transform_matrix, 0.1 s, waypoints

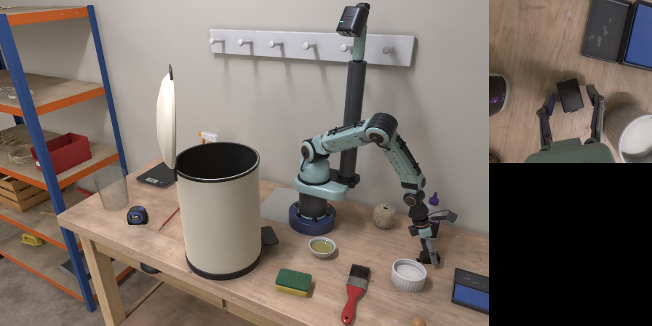R 26 392 25, -1 36 -93, 89 44 16, 54. Camera 1059 379 806, -76 -47 -45, -51 86 -4
matrix: -0.465 0.885 -0.010 0.026 0.823 0.436 0.363 0.392 0.326 0.161 -0.932 0.025; gripper: 0.054

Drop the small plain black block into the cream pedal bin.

matrix: -0.472 0.881 -0.013 0.026 0.819 0.444 0.363 0.391 0.326 0.161 -0.932 0.026; gripper: 0.015
